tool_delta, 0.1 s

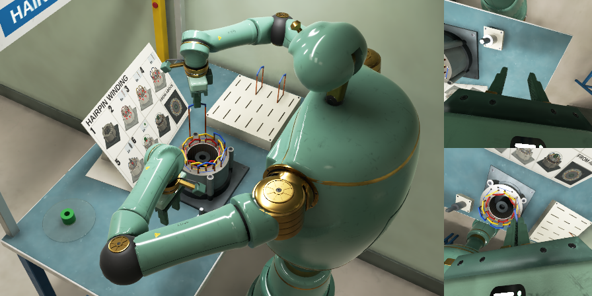R -56 1050 1124, 0 100 0, -19 0 98, 2. L -116 1113 770, 1 100 0, -49 0 -87, 44. Base. Camera 1334, 1 74 67, 100 -2 0

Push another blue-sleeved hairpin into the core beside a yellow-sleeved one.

R496502502500500500498 L500500500 B500500500
